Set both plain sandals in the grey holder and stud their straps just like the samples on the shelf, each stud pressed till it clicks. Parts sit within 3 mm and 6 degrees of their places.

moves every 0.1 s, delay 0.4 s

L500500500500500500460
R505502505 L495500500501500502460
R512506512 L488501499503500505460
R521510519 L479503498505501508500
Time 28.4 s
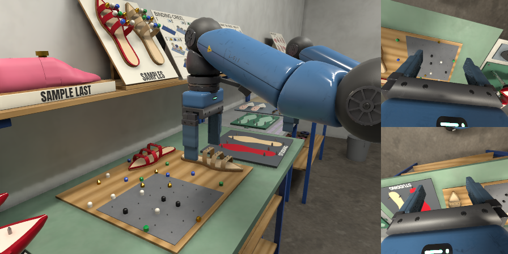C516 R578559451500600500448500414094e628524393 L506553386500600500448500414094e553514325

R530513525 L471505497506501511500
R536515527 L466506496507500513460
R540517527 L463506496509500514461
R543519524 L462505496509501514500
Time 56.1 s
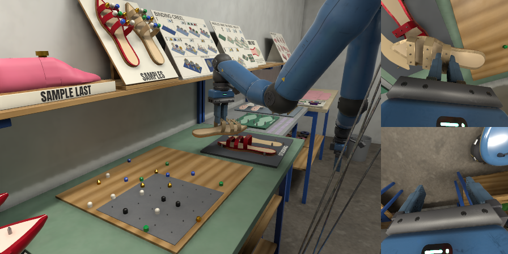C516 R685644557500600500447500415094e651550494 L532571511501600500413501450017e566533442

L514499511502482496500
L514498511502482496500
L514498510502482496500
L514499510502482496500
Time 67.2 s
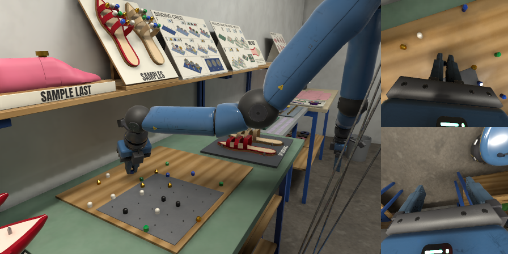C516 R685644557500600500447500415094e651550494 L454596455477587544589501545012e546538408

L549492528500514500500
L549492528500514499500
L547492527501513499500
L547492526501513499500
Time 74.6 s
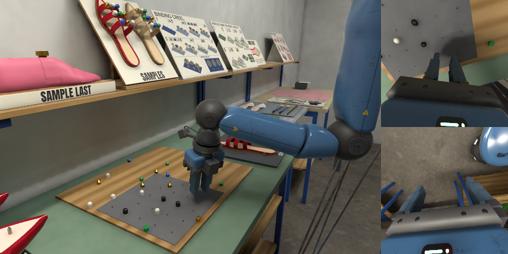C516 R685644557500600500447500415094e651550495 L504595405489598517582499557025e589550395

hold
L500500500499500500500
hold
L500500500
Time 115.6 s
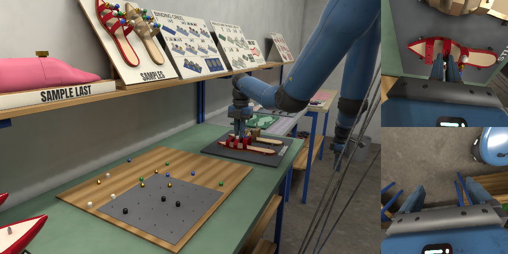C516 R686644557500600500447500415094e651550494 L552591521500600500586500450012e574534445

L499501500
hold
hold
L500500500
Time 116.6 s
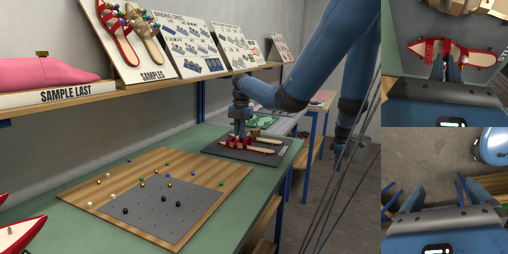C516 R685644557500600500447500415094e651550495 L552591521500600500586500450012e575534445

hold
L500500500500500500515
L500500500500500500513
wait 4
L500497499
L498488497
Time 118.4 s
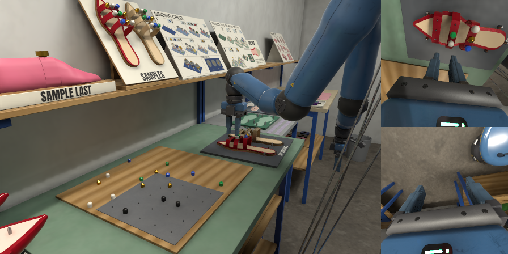C516 R685644557500600500447500415094e651550495 L537585504500600500586500450025e571540433

L467507459
L467507461
L466507460
L466507458
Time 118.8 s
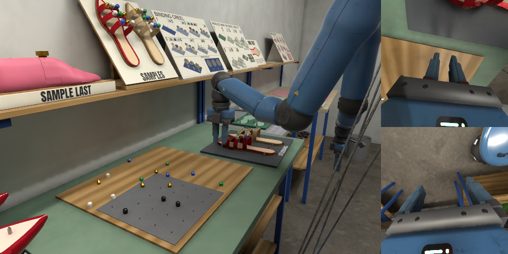C516 R686644557500600500447500415094e651550495 L524588488500600500586500450025e569543422

L466506458
L467505459
L466505459
L466505460
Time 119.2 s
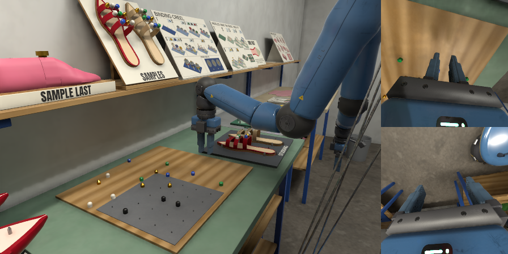C516 R685644557500600500447500415094e651550495 L507591467500600500586500450025e566545415

L469506462
L474507465
L481507475
L488507486
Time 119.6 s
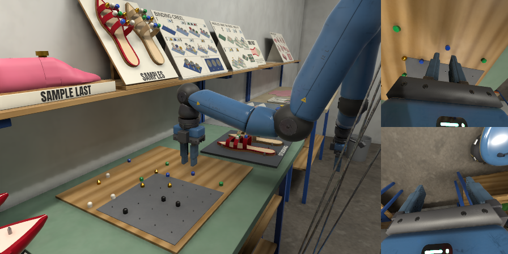C516 R686644557500600500447500415094e651550495 L492594449500600500586500450025e561544411

L495505494
hold
hold
hold
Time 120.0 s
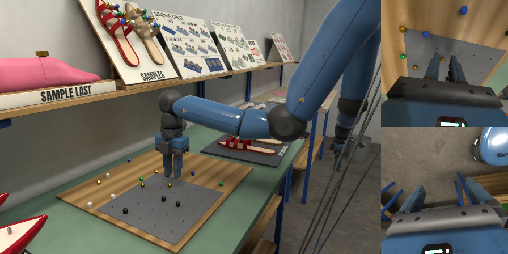C516 R685644557500600500447500415094e651550494 L483597438500600500586500450025e557543408

hold
L499505500
L499511501
L499513501
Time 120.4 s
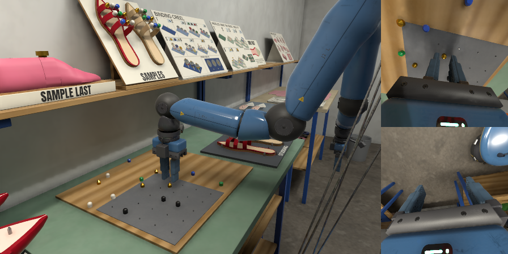C516 R686644557500600500447500415094e651550494 L483597438500600500586500450025e557543408

L499511501
L499506500
hold
hold
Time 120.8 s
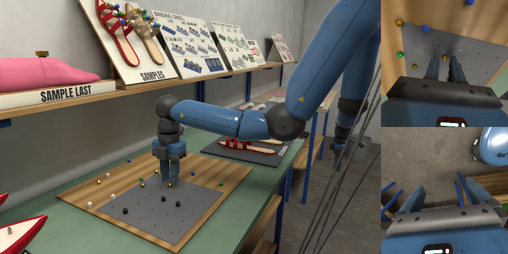C516 R685644557500600500447500415094e651550494 L483601438500600500586500450025e557543408

hold
L500500500500500500475
hold
hold
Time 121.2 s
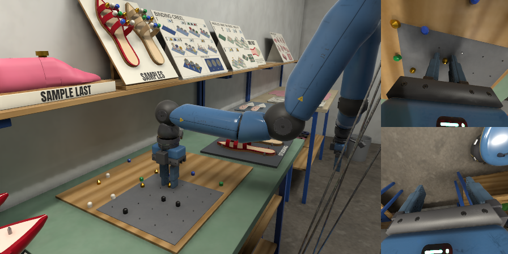C516 R685644557500600500447500415094e651550494 L482603438500600500586500450025e557543408

hold
hold
hold
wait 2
L501494502
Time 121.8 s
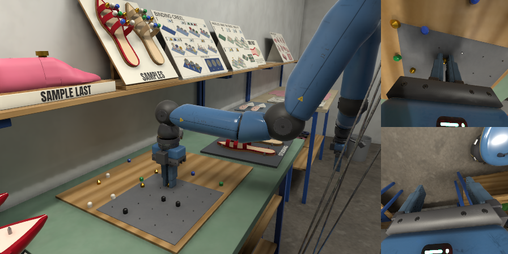C516 R685644557500600500447500415094e651550494 L482603438500600500586500450011e557543408

L504485505
L511482512
L521486524
L528490534
L532491539
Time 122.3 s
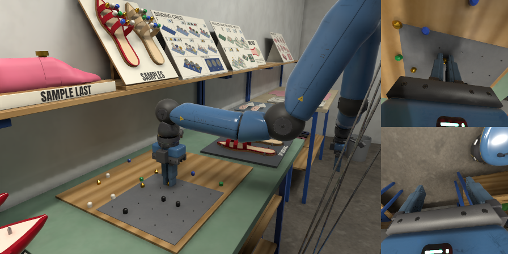C516 R685644557500600500447500415094e651550494 L483600439500600500586500450011e557543408

L533492540
L534493541
L533493540
L532494539
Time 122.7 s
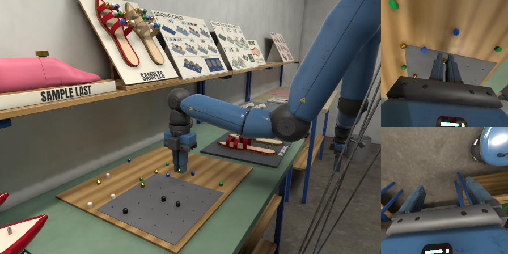C516 R686644557500600500447500415094e651550494 L496594455499600500586500450011e562544411

L531493538
L531492538
L531492539
L532492540
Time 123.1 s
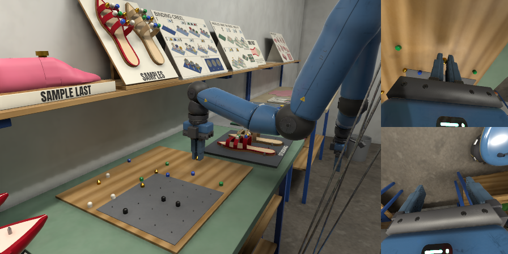C516 R685644557500600500447500415094e651550494 L510591472500600500586500450011e567545416

L532492541
L533494541
L532494540
L533493539
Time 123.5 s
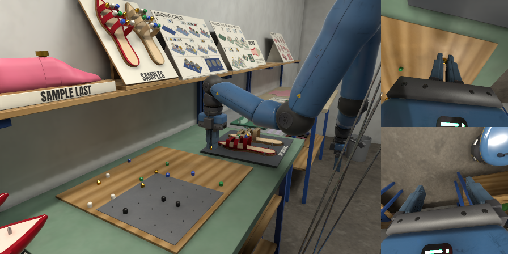C516 R685644557500600500447500415094e651550494 L524588489500600500586500450011e569543423

L532493538
L531494538
L529495537
L527496535
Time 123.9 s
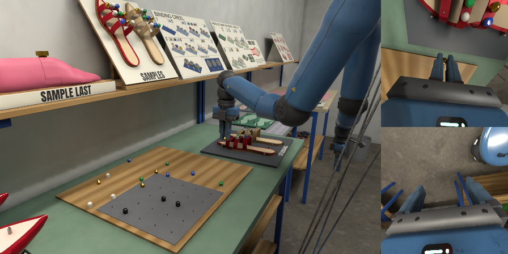C516 R685644557500600500447500415094e651550494 L539585507500600500586500450011e571539434

L521502527
L512510515
L505511505
hold
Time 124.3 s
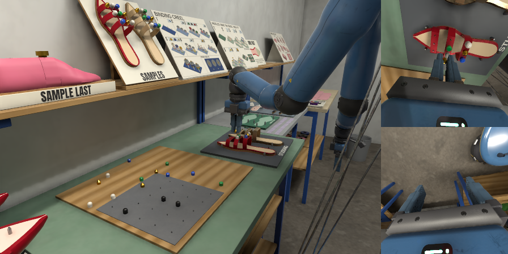C516 R686644557500600500447500415094e651550494 L550584521500600499586500450011e574533446

hold
hold
hold
L501504501
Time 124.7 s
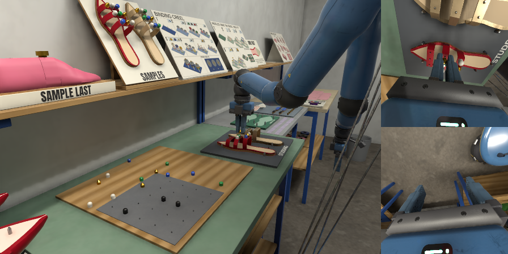C516 R685644557500600500447500415094e651550494 L553587525500600500586500450011e575531448

L501507501
L501508500
L501507500
L501506500
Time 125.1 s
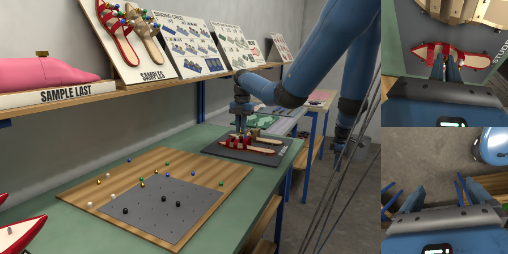C516 R686644557500600500447500415094e651550494 L554588525500600500586500450011e575531448

L501504500
hold
hold
L501502500
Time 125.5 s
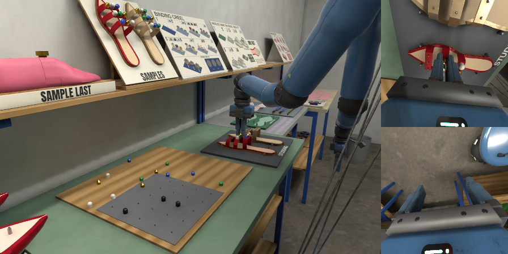C516 R686644557500600500447500415094e651549494 L554590525500600500586500450011e575531448

L501500499
L502500499
hold
hold
hold
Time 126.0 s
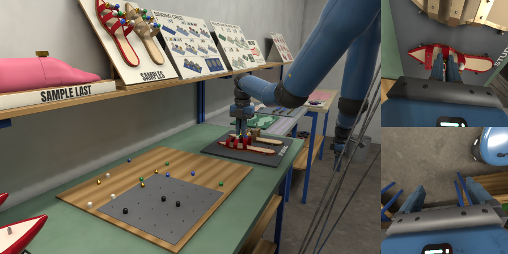C516 R685644557500600500447500415094e651550494 L554590525500600500586500450011e575532448

hold
hold
hold
L501499499500500500514
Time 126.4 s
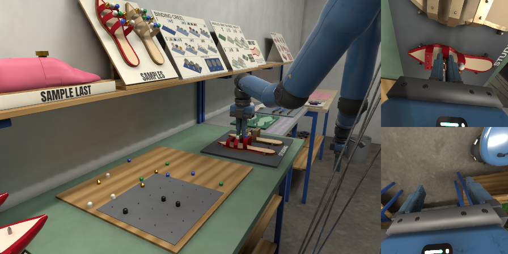C516 R686644557500600500447500415094e651550495 L554590525500600500586500450011e575532448

hold
hold
hold
hold
hold
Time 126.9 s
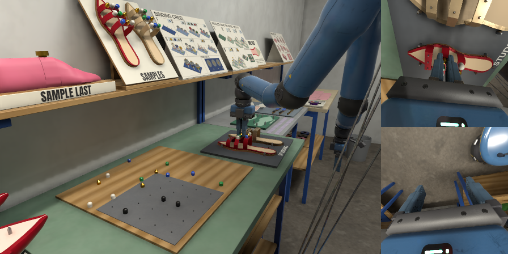C516 R685644557500600500447500415094e651550494 L555590525500600500586500450011e575532448

L499495499
L497485497
L489482490
L477488478500499500500
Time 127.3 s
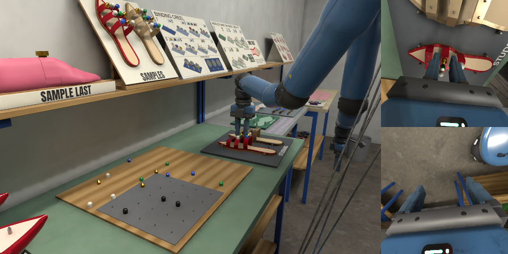C516 R686644557500600500447500415094e651550494 L555590525500600500586500450025e575532448

L468495469501497499500
L464500466502495499500
L463502465502494499500
L462503464501493499500
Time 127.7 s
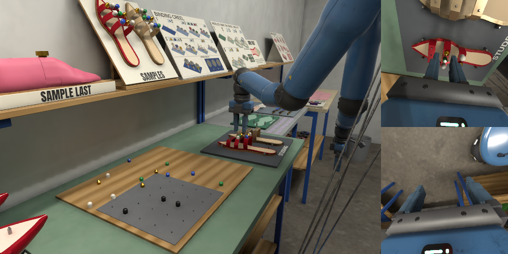C516 R686644557500600500447500415094e651550494 L549584520500600500587500450025e574534444

L462503465501493499500
L462503464502494500500
L463503464502494500500
L463502465501493499500
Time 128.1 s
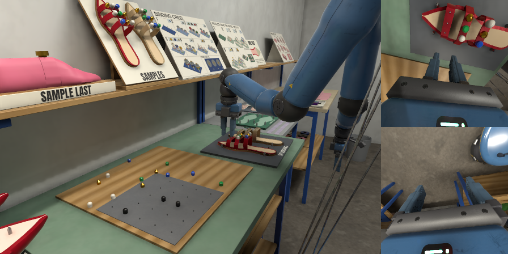C516 R685644557500600500447500415094e651550494 L531585503502600504591500459025e569539433

L462501465501493499500
L463501465502494500500
L463501464502494500500
L462501464502493500500
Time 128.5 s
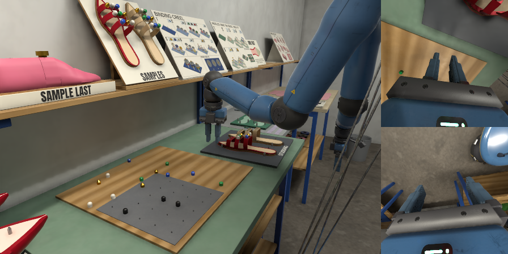C516 R686644557500600500447500415094e651550495 L517586489502600506595500467025e565542425

L461502465502493500500
L462503466501494500500
L462502466501494500500
L463501467502493500500
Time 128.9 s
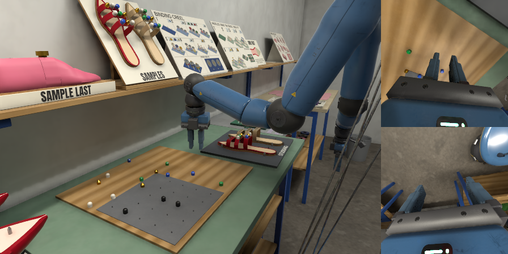C516 R686644557500600500447500415094e651550495 L500586473502599510597500477025e560542418

L463501466502493500500
L463501466502494500500
L464502467502494501500
L467502470501494501500
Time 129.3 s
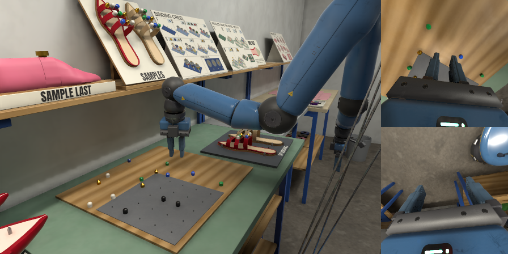C516 R685644557500600500447500415094e651550495 L483588459502599513599500487025e552540414

L473501475501495500500
L480500481501497500500
L488500489501498501500
L495499495
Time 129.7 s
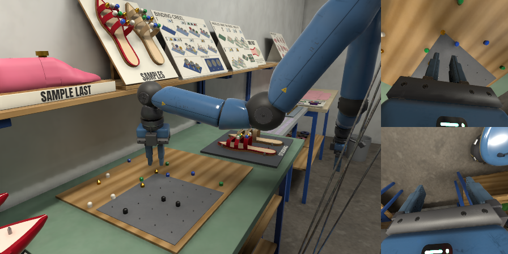C516 R685644557500600500447500415094e651550494 L467589444501599516600500496025e543536410

hold
hold
hold
hold
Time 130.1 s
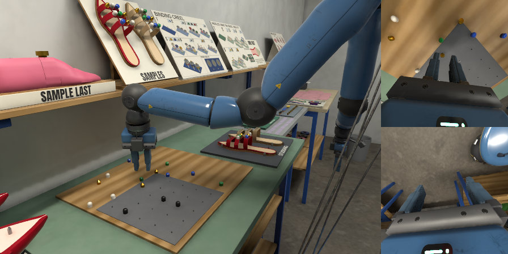C516 R685644557500600500447500415094e651550494 L461589439500598518600500499025e539534408

hold
L500500501
hold
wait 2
R500502500 L499502500
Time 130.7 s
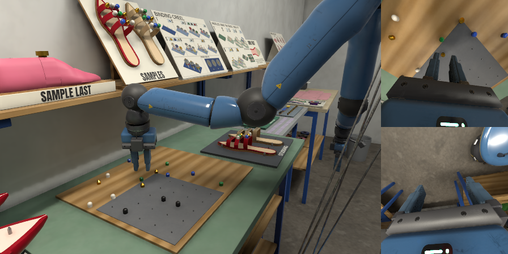C516 R685644557500600500447500415094e651550494 L461589439500598518600500499025e539534408

R500509500e500509500 L499508500e499508501
R500516500e500518499 L500515500e499517500
R500518500e499521499 L501518500e500521500
R500515500e500517499 L500515500e500516500
R500509500e500509499 L500509500e499509500
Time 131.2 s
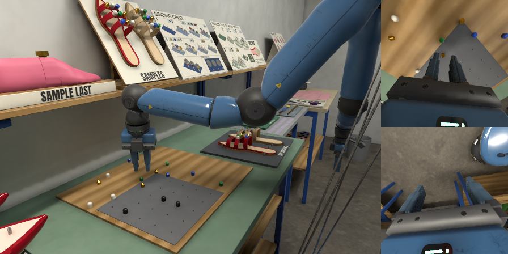C516 R686646557500600500447500415094e652551495 L461590439500598518600500499025e539535408

R500502500
hold
hold
hold
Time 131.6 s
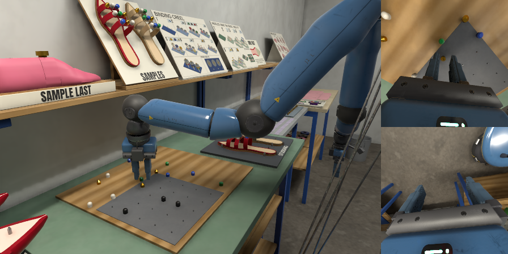C516 R685652557500600500447500415094e651558494 L461597439500598518600500499025e539542408

L499506500
L498511500
L498512500
L499511499
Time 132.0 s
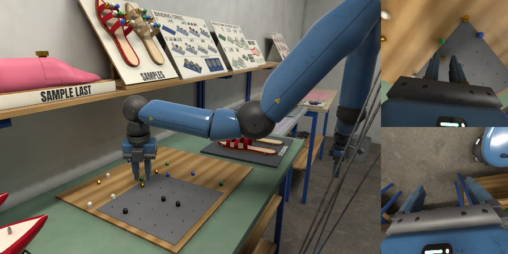C516 R685652557500600500447500415094e651558494 L461597439500598518600500499025e539542408

L500506499
L500502500
hold
hold
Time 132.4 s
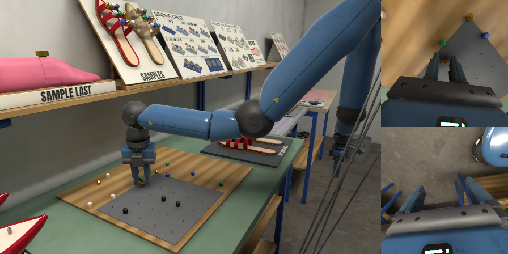C516 R685652557500600500447500415094e651558494 L461602439500598518600500499025e538541408

L500499500500500500474
hold
hold
hold
hold
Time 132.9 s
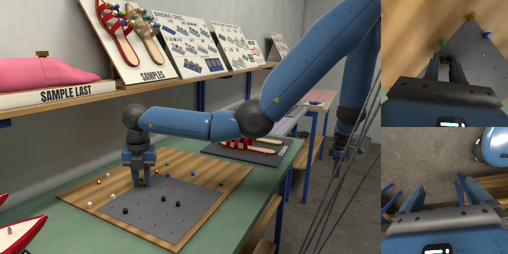C516 R685652557500600500447500415094e651558494 L461602439500598518600500499025e538541408

hold
L501498500
L504491503
L508484508500500499500
L518485519500502499500
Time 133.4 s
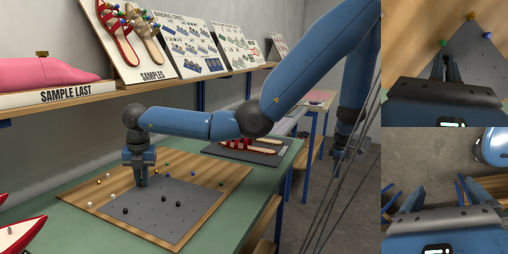C516 R685652557500600500447500415094e651558494 L461602439500598518600500499012e538541408

L528490529500504499500
L534494535499506500500
L536495538500507500500
L536495538500507499500
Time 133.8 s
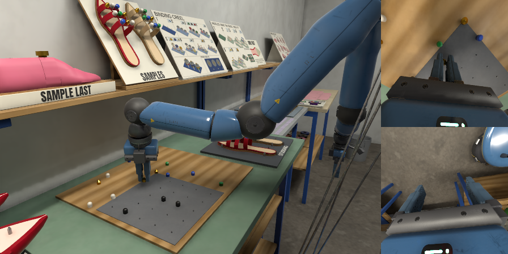C516 R685652557500600500447500415094e651558495 L465597443500598518600500498012e541543410

L536494538500507499500
L537494537501507500500
L537493537501508500500
L538494537500508499500
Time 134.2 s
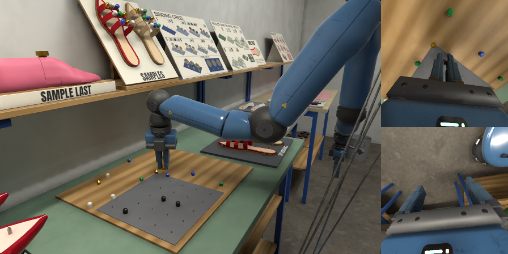C516 R685652557500600500447500415094e651558494 L482594461502599516599500487012e550547414

L538495537500507499500
L538495537500507500500
L537495537500508500500
L536495538501508499500
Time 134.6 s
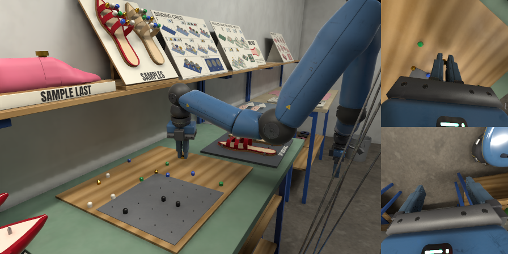C516 R685652557500600500447500415094e651558494 L496592476504599516597500477012e557549419

L536494539501507499500
L536493539500507500500
L537494538500508500500
L536495538500508500500
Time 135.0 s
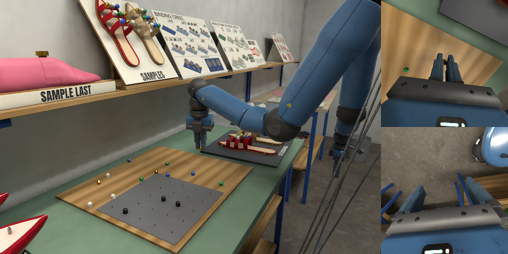C516 R685652557500600500447500415094e651558495 L515590494506599516594500465012e562549425

L535495538501507500500
L532496535501506499500
L529499529500504499500
L519506519500502500500
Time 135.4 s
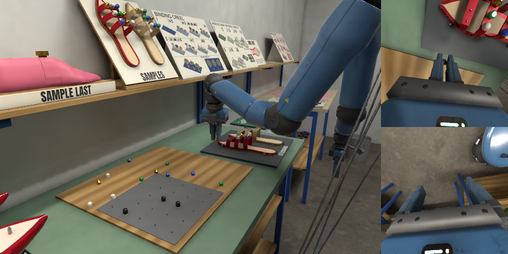C516 R685652557500600500447500415094e651558494 L529587509508599515590500456012e565546434

L510512510
L503509504
hold
hold
